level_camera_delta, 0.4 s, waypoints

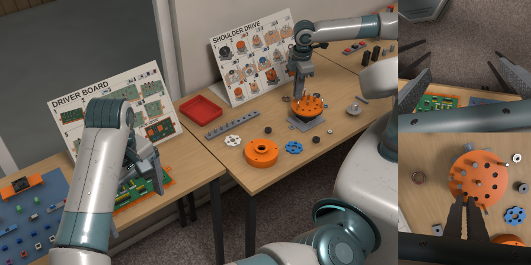R 303 929 1228, 0 100 1, 18 1 -98, 8. L -190 688 534, 0 100 0, -64 0 -77, 128. Base. Camera 1046, -5 66 75, 100 8 0

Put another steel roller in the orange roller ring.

R505504501500500499492 L499501500500500500500 B500500500
